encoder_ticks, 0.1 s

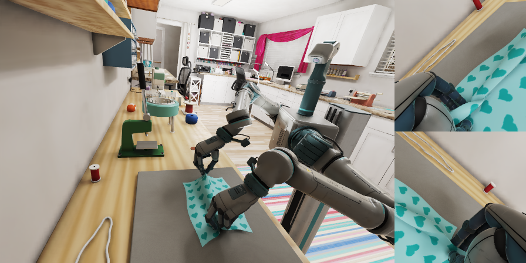R joints 120 -20 77 72 68 75 -128, 440 304 63, 0 0 -100, 91 42 0, 1, tips 17 37 120, 25 53 120, 6 53 122, -8 29 64, -17 31 57. L joints 111 127 84 134 -85 -88 57, 357 475 26, 0 1 -100, -91 -41 -1, 22, tips 17 -35 118, 23 -75 123, 6 -69 121, -8 -29 68, -17 -31 59. Torso joints 627. Camera 402 848 431, 13 -92 -37, -98 -19 11
3415,1823,2926,2872,2822,2898,592,1,17,37,120,25,53,120,6,53,122,-8,29,64,-17,31,57,3311,3496,3001,3574,1077,1042,2699,22,17,-35,118,23,-75,123,6,-69,121,-8,-29,68,-17,-31,59,627

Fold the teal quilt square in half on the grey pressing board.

3414,1821,2926,2869,2822,2898,591,0,17,52,115,22,44,117,5,45,118,-8,29,64,-17,31,58,3311,3493,3001,3571,1077,1042,2699,26,15,-22,122,24,-73,123,6,-73,123,-8,-31,76,-18,-32,67,627
